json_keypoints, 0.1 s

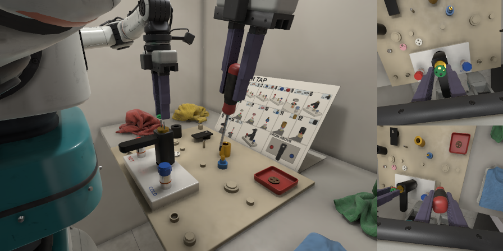R 395 -112 303, 0 21 -98, 0 -98 -21, 29. L 335 99 212, 0 0 -100, -5 -100 0, 30. Base. Camera 117 -397 382, 49 79 -36, 85 -53 -2
{"right": {"points": [395.6, -137.0, 419.8, 395.2, -87.8, 307.7, 395.3, -135.3, 297.4]}, "left": {"points": [335.1, 99.0, 332.4, 333.6, 73.9, 212.4, 336.1, 123.7, 212.3]}, "base": [0.0, 0.0, 0.000]}

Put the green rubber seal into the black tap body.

{"right": {"points": [395.5, -137.0, 420.1, 395.2, -101.6, 305.0, 395.2, -121.5, 300.7]}, "left": {"points": [335.0, 99.1, 328.4, 333.7, 76.8, 208.4, 335.9, 120.8, 208.3]}, "base": [-0.2, 0.0, 0.000]}
